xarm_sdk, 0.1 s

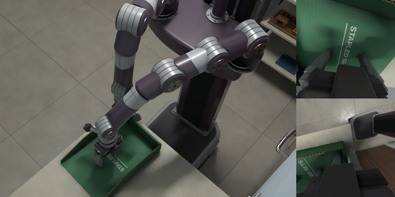R 401 -64 897, -11 1 -99, -99 8 11, 26. L 567 -7 875, 0 0 -100, 100 -3 0, 94. Base. Camera 964 441 2192, -44 -32 -84, -65 76 5
right.set_servo_cartesian([400.9, -64.2, 896.8, 173.7, -0.2, -94.5])
right.set_gripper_position(237)
left.set_servo_cartesian([566.9, -7.0, 874.8, -180.0, -0.1, 88.3])
left.set_gripper_position(848)
base.move(0.0, 0.0, 0.0)

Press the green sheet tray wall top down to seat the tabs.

right.set_servo_cartesian([401.4, -63.3, 898.0, 177.4, -0.2, -94.5])
left.set_servo_cartesian([566.4, -5.6, 867.5, -179.9, -0.3, 88.1])
left.set_gripper_position(850)
base.move(0.1, 0.1, 0.0)
